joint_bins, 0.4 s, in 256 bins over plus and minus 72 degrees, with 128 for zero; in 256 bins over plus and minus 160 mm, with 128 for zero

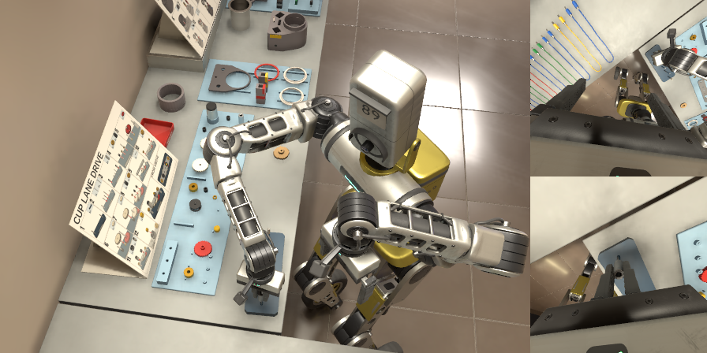R joints 100 7 -107 92 -80 74 -136, 401 31 82, 0 0 -100, 61 -79 0, 16. L joints -10 146 45 85 148 -110 35, 331 231 474, 0 0 -100, 0 -100 0, 110. Torso joints 427. Base. Camera 714 584 1482, -30 -50 -81, -85 52 -1

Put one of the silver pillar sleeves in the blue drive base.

126 128 127 128 126 127 128 0 128 128 128 128 128 128 128 255 128 128 128 128
